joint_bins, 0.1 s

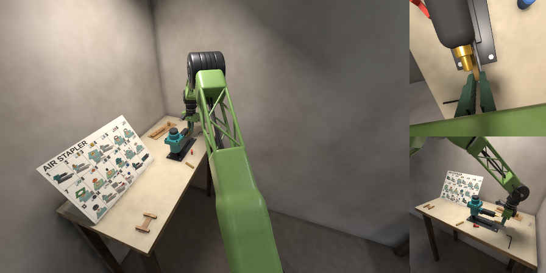R joints 10 52 77 5 58 30, 980 -144 41, -10 9 -99, 68 73 0, 9. Torso joints 588. Base. Head -23 35. Camera 21 160 707, 75 -32 -57, -39 -92 0

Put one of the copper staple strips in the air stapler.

127 127 131 128 126 128 1 128 128 128 128 128 128
